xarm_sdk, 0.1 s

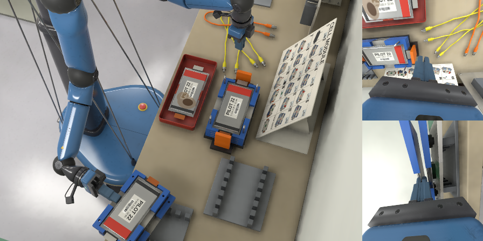R 300 -550 96, 96 -27 1, 1 -1 -100, 1. L 537 100 195, 5 -2 -100, 27 96 0, 4. Base. Camera 704 -1035 1677, -16 46 -87, 95 31 -2
right.set_servo_cartesian([300.0, -549.6, 95.7, -89.3, -0.1, -105.8])
right.set_gripper_position(13)
left.set_servo_cartesian([536.7, 99.7, 195.0, -180.0, 3.3, 164.1])
left.set_gripper_position(35)
base.move(0.0, 0.0, 0.0)

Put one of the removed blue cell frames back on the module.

right.set_servo_cartesian([300.1, -549.5, 99.1, -88.3, -0.1, -105.6])
right.set_gripper_position(0)
left.set_servo_cartesian([536.2, 100.6, 195.2, -179.9, 3.3, 164.1])
left.set_gripper_position(63)
base.move(0.1, 0.0, 0.0)
